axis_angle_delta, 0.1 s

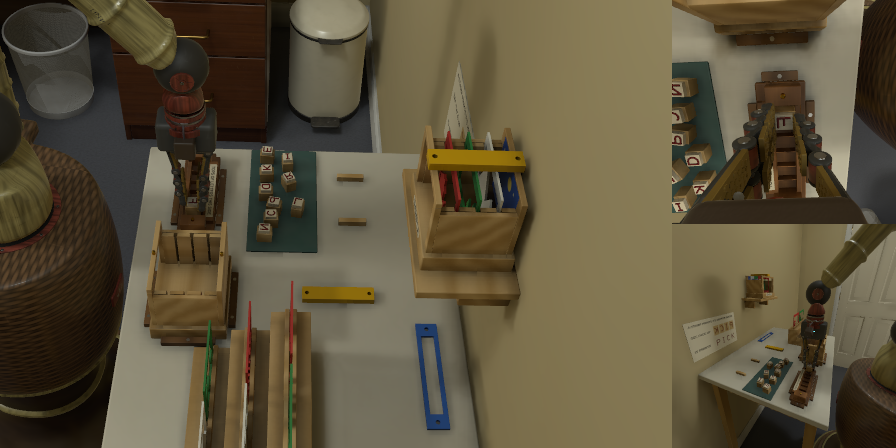R 333 79 873, 0 -1 -100, -99 -14 0, 18. Camera 628 -911 1979, -3 66 -75, 99 12 6

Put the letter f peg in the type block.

position: -0.1 0.0 -0.5; gripper: 1.4
